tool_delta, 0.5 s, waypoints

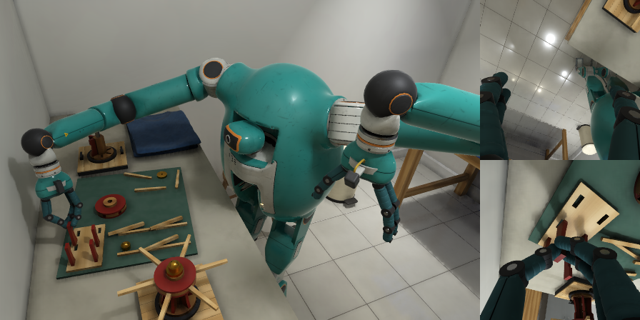R -451 688 663, 18 95 -25, 63 8 77, 0, tips 0 -7 145, 12 1 144, -12 9 147. L 230 426 461, 0 100 0, -75 0 66, 126, tips 0 75 145, 12 -74 147, -12 -74 147. Base. Camera 792, 2 57 82, 100 -4 0

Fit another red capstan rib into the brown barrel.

R568576446506520594500t500511495i500497498m500486494 L500500500 B500500500
